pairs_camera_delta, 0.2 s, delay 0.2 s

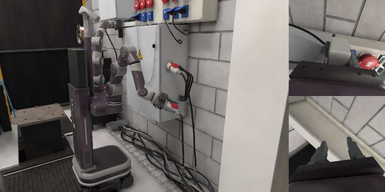R 192 68 1305, 91 40 5, 33 -81 48, 56. L -172 -701 2070, 86 -15 49, -1 -96 -28, 40. Camera 1271, -2 -96 -28

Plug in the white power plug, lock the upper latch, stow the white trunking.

R: position x=-1 y=+0 z=-1 | L: position x=-73 y=+1 z=-24 rotation rx=-0.1 ry=-0.1 rz=-0.2 grip=-10
